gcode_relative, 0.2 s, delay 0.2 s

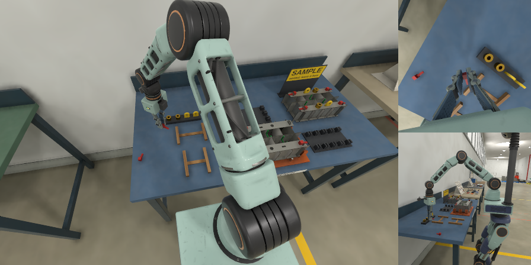R 550 199 79, 1 0 -100, 79 -62 1, 13. Base. Camera -8 121 728, 58 -12 -81, -20 -98 0

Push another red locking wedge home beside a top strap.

G91 G1 X-28.4 Y-47.0 Z10.2 A0.1 B0.0 C-16.1 S0.0
